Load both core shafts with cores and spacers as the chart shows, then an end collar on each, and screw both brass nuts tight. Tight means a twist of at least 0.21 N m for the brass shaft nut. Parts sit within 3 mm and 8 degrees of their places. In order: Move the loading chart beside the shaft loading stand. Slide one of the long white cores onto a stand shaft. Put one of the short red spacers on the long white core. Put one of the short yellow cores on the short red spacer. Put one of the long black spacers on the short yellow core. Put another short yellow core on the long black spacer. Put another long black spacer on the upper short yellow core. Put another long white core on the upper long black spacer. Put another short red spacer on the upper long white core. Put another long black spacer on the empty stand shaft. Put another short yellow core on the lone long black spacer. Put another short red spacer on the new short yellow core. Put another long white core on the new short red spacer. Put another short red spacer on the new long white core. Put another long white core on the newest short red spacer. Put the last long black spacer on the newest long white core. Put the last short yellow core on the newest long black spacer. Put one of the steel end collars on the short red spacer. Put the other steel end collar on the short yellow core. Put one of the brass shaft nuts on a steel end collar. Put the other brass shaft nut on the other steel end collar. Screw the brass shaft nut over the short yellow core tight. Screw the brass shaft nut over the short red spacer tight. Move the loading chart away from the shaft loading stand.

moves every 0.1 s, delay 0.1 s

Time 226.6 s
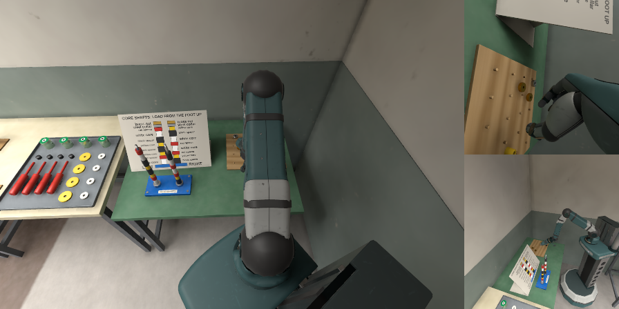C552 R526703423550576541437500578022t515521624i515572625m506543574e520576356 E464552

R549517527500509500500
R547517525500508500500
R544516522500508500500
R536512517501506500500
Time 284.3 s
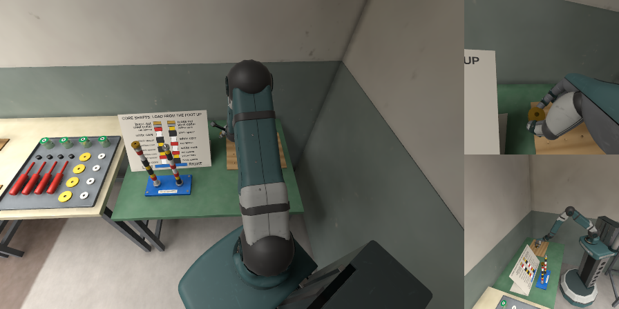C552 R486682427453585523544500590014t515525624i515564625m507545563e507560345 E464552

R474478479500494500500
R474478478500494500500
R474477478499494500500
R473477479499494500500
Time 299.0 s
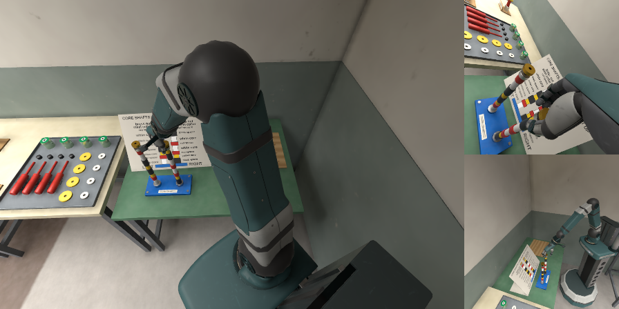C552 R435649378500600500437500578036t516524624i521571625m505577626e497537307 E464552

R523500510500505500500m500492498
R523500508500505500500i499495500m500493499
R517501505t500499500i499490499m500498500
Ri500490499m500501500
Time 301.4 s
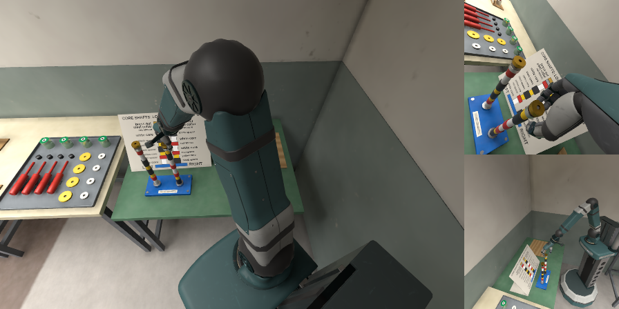C552 R440649381500600500441500581037t516523624i522579626m504571625e499537308 E464552

R483501522500499499500t500499500i500490499m500501500
R478501514500497499500i500497499m500503500
R484501498500497500500i500501500
R488499490500497501500
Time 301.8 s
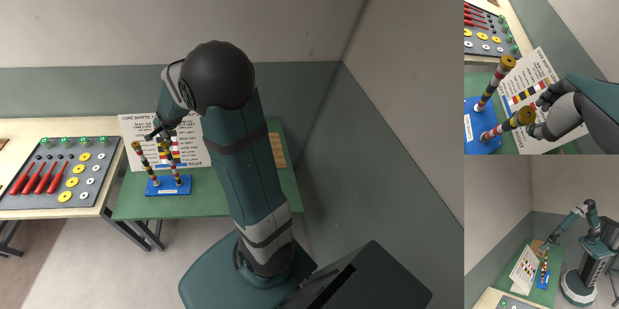C552 R435650386501600500440501580038t511518624i521569625m504571625e495539312 E464552

R486500491500497500500t506506500
R483500494500497500500t507508500
R485500493500497501500t507511500
R498500483500498501500t504513499
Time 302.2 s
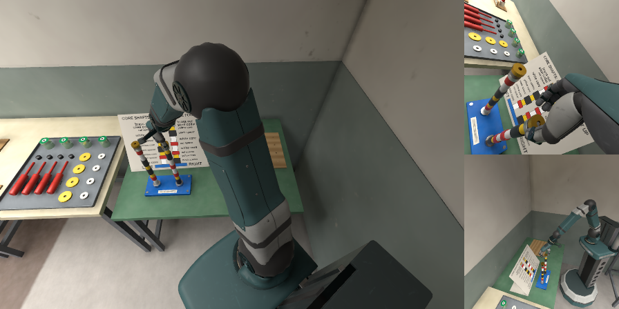C552 R429650383501600499436501577041t515516625i521571625m504572625e493540312 E464552

R512500474
R517499484t499500500
R516499501500502500500t498497500
R516501512500504500500t498496500
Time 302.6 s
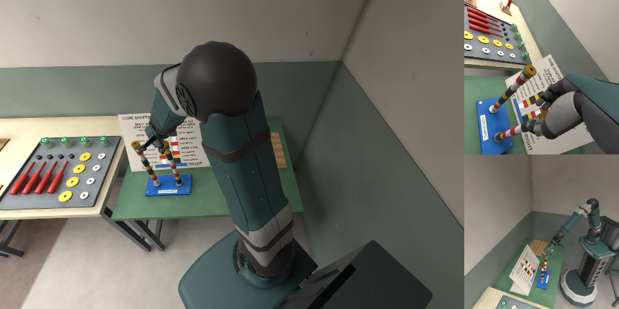C552 R433649377500600500436500577033t517525624i521571625m505576626e496537308 E464552

R520500513499505500500m499493499
R523499510499506500500m500492499
R521500510500505500500m500493498
R503501517500502500500i499490499m500498500
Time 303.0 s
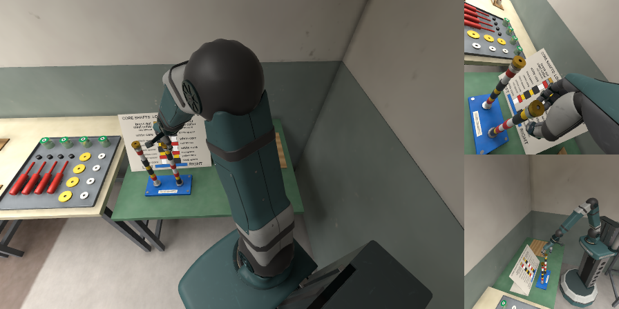C552 R440649381500600500441500581038t516522624i522579626m504571625e499537308 E464552

R483500522500499499500i499490498m500501500
R477501513500497499500i500497499
R484501498500497500500i500501500m500502500
R488499490500497501500t502504500
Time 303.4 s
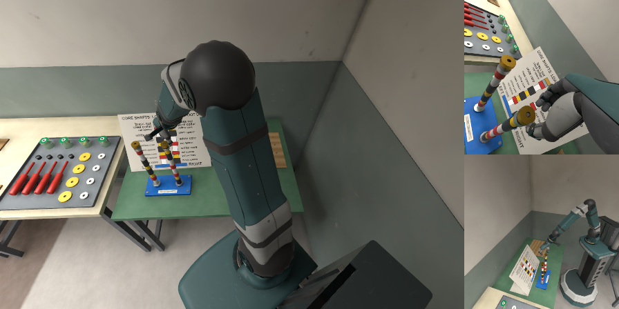C552 R435650386501600500440501580037t511518624i521569625m504571625e495539311 E464552

R486500491500497501500t506506500
R483501493500497500500t507508500
R485500493500497500500t507511500
R498500483500498501500t504512499
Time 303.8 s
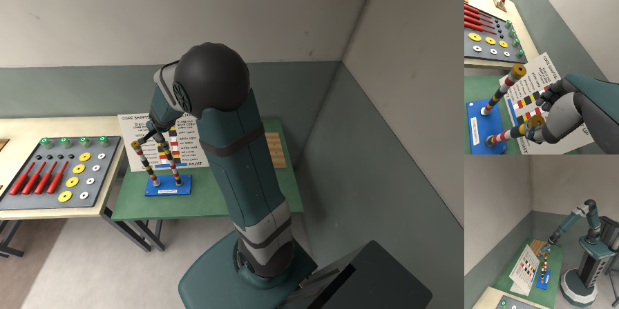C552 R429650383501600500436501577039t515517625i521571625m504572625e493540311 E464552

R512500474500499501500t501506499
R518500483500501500500t499499500
R516500501500503500500t498496500
R516502512500504500500m500496499
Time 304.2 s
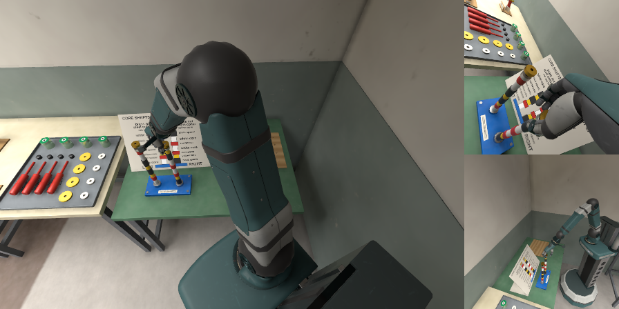C552 R433649376500600500436500577034t517525624i521571625m505577626e496537308 E464552

R520501514500505500500m499493499
R524500511499505499500m499491498
R522501510499505499500m500492498
R503501517i499490499m500498499
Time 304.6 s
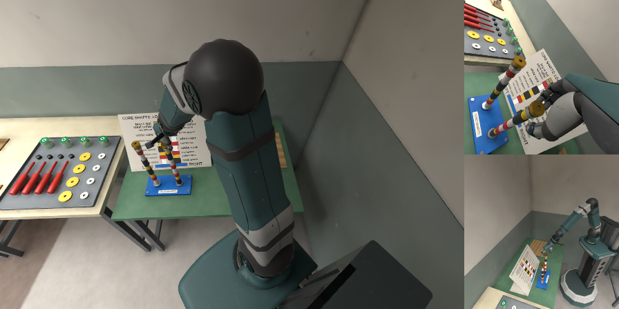C552 R440650381500600500441500581038t516522624i522580626m504570625e499537308 E464552

R483501522500500500500i500490499m500501500
R478500514500497500500i500497500m500502501
R485500498500497500500i500501500m500502501
R488498491501497500500
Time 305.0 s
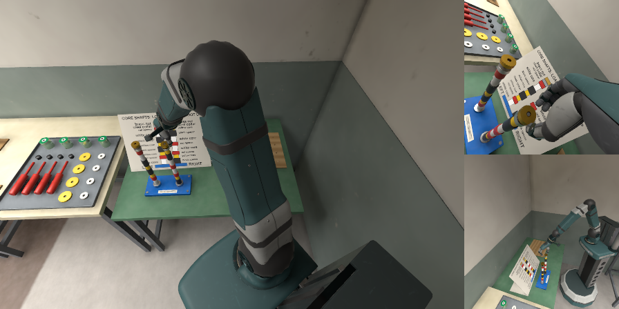C552 R435650386501600499440501580037t512518624i521570625m504571625e495539312 E464552

R486500491501497500500t505506500
R483500493500497500500t506507500
R484499493500497500500t507511500
R497500483t504512499
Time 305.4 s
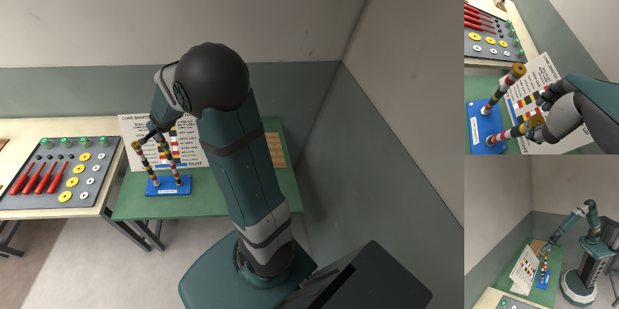C552 R429650383501600499436501577040t515516625i521571625m504571625e493540311 E464552

R511501474500498501500
R517500484501501501500t499500500
R516500501500503500500t498497500
R516501512499504499500t498496500
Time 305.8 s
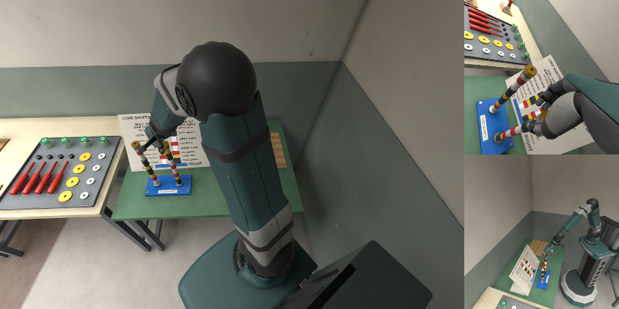C552 R433650377499600501436499577033t517525624i521571625m505576626e496537308 E464552

R520500514499505499500m499494498
R523500511500506500500m499492498
R522500511500505500500m500492498
R504501517i498491499m500498500
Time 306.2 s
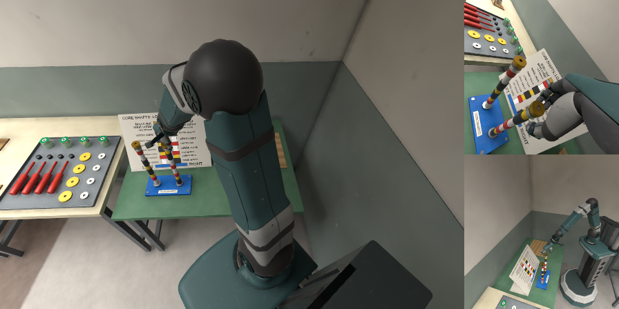C552 R440650381500600500441500581038t516522624i522579626m504571625e499537308 E464552

R484501522500500499500i499490499m500501500
R478501513500498500500i500497500m500502501
R484500498500497500500i500501500
R488499490500497500500
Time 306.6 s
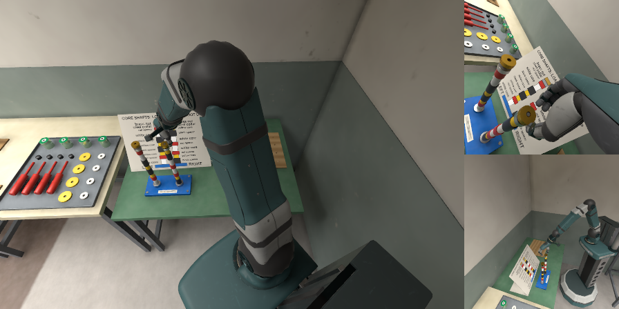C552 R435650386500600499440501580037t511518624i521569625m504571625e495540312 E464552

R486500490500497500500t506504501
R482500492500497500500t509506501
R484499492501497501500t510510500
R498499483501497501500t506512499
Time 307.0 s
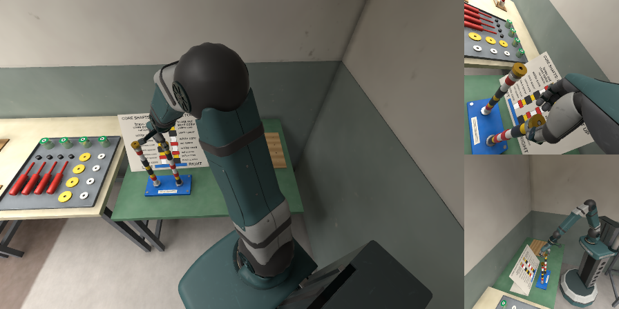C552 R429650383500600499436501577039t515517625i521571625m504571625e493540311 E464552

R512500474t502505499
R518499484500501500500t498499500
R516500501499503500500t497497500
R516501512499505499500
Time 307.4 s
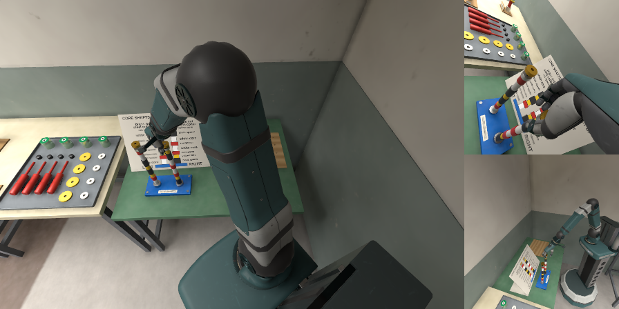C552 R433650376500600501436499577034t517524624i521572625m505575626e496537308 E464552

R521501515499505500500
R525500512500506500500m499492498
R525500509500505500500m500491498
R517501505i499490499m500497499
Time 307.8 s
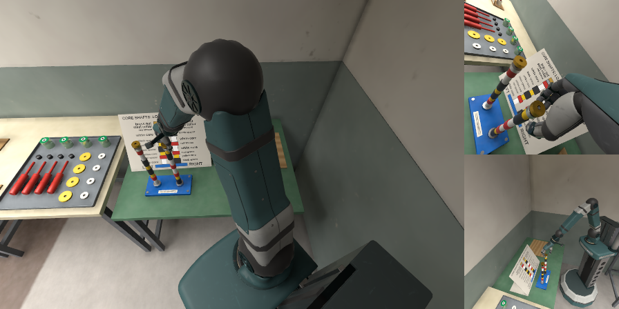C552 R440650381499600500441499581038t516522624i522580626m504572625e499537308 E464552

Ri500489499m500501500
R502500501i500492499
hold
R499500502
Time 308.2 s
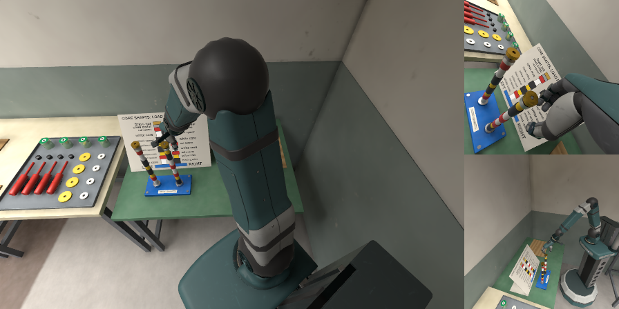C552 R443650382500600500442500582033t516522624i521570625m504571625e499537308 E464552

R487500511501495498500
R474500519503490495500i500499500
R474500510505486494500
R483500495506484493500i500503501
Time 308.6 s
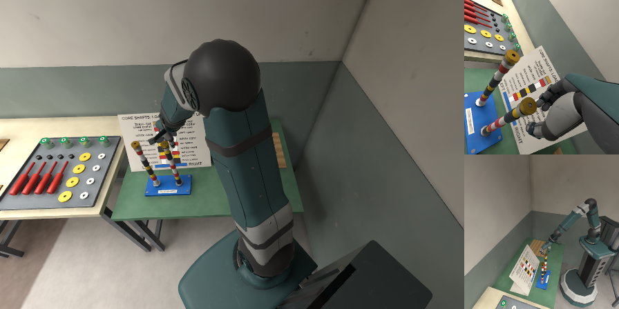C552 R436650387505600503435501576033t515522624i521568625m504571625e495539312 E464552

R491499487508484494500
R493500487508485494500i500503500
R498501489507487495500t505504500
R503501491506490496500t505506500
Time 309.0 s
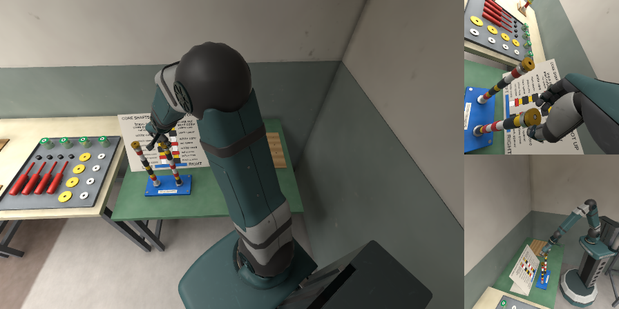C552 R433650383512598515419500559038t513518624i521571625m504571625e494539310 E464552

R504500495t504506500
Rt501502500
R500500500500500500500t499499500
hold
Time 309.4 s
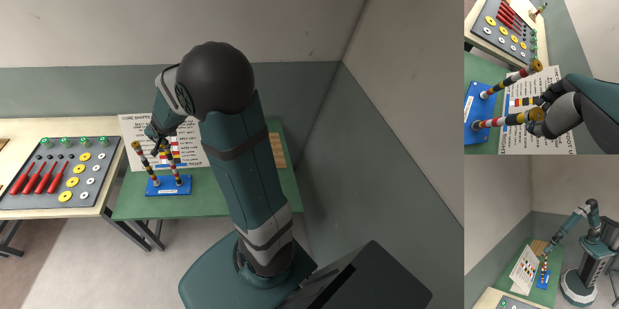C552 R434650381513597520416500554032t517524624i521571625m504571625e495538309 E464552

Rt499505500i500496500m500496500
Rt499505500
Rt499505500m500496500
Rt500499499i500496500m500496500
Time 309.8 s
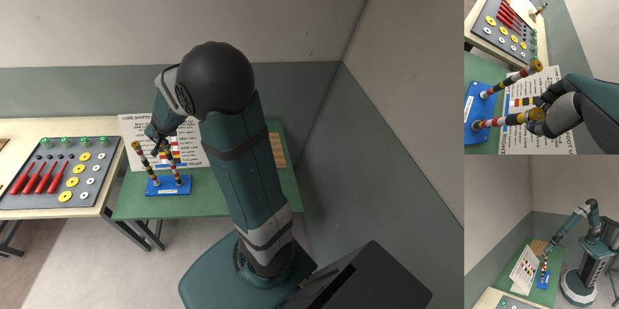C552 R434650381513597520416500554027t515526625i521568625m504568625e495538309 E464552

Rm500496500
Ri500496500m500495500
Rt500499500i500496500m500498500
Rt500506499i500498499
Rt501518496i500490497m500495498
Rt502529491i499483494m500491496
Rt502522494i499487496m500492497
R500500501497505502500t502522493i499485495m501491496
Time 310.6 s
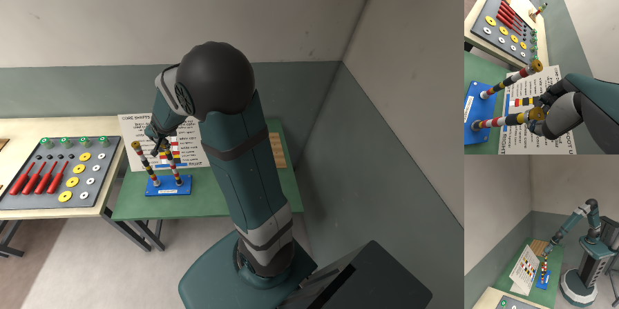C552 R434650381513597520416500554021t515527624i521563625m503564625e495538309 E464552

R501500502494510504500m501491497
R501500503493512505500
R502500503493512506500t504525491i499484494m501490496
R502500502493513506500t505529490i499483494m501489496
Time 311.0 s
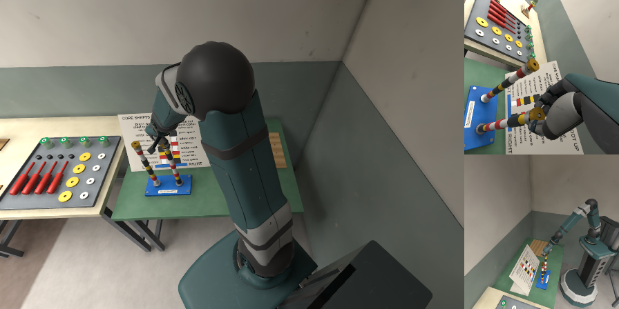C552 R434650381509599511424500565021t513526624i521562625m504563625e495538310 E464552

R503500502493513506500t507532487i499481492m500488495
R503500503494513507500t508532488m500488495
R504500503495513507500t510532488
R504500503496510505500i499482493
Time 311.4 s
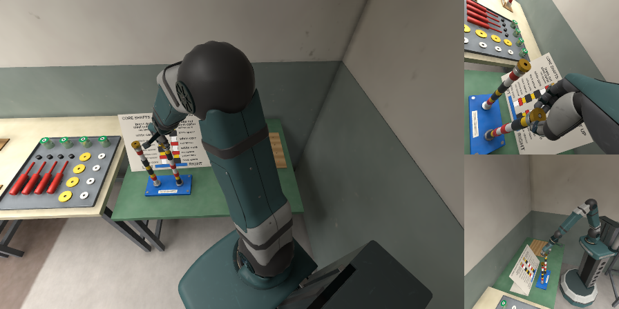C552 R434650381501600501437500577021t510527624i521561624m504564625e495538310 E464552

R504500503497507504500
R504500503498506503500
R504500502498505503500
R504500502498505502500
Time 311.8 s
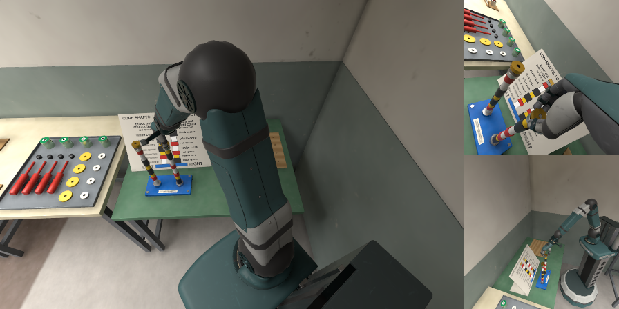C552 R434650382495600497445500583019t515528624i522560624m504564625e496538310 E464552

R504500502498505502500
R504500502498505503500
R504500502499505503500m501486495
R501500501500499500500
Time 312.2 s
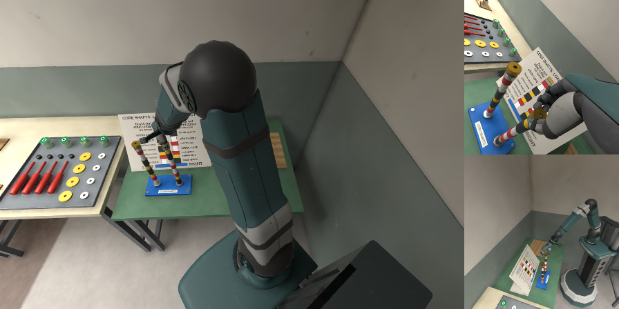C552 R434650381492600495450500586019t514528624i522560624m504565625e496538310 E464552

hold
R501500501500499499500
hold
R502500501
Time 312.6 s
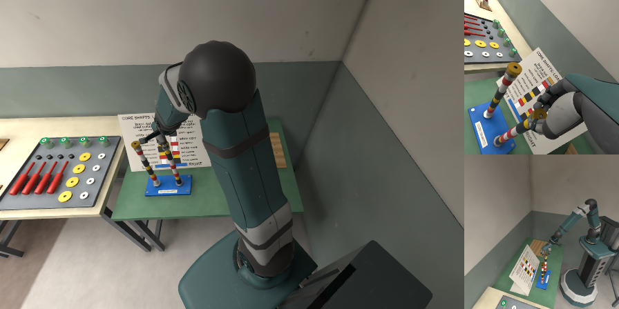C552 R434650381493600495448500586020t514528624i522560625m504565625e496538310 E464552

Rt506525491i498488495m500488495
Rt502510498i499495499m500495499
Rt500499500i500501500m500501500
Rt500497500i500503500m500503500
Rt500496500i500504500m500505500
Rt501495500i500509500m500506500
Ri499510500m500504500
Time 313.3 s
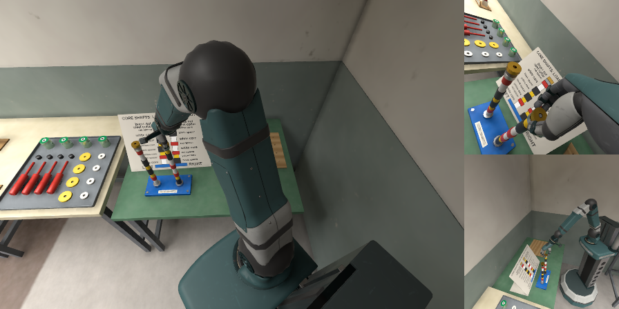C552 R434650381493600495448500586030t514523624i522566625m504570625e496538310 E464552

Rt501498500i499507500m500501500
Ri499502500
R500500500502496498500
R500500500505491495500t500501500
